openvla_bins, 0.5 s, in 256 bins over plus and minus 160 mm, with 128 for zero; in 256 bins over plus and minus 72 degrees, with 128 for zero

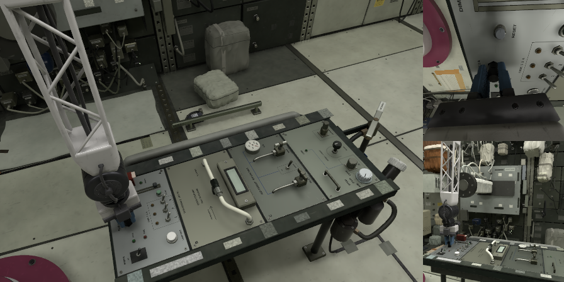R -227 201 801, 4 69 72, 88 -37 31, 18. Camera 735, -5 -69 -72

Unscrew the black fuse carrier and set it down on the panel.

127 128 128 128 113 112 0
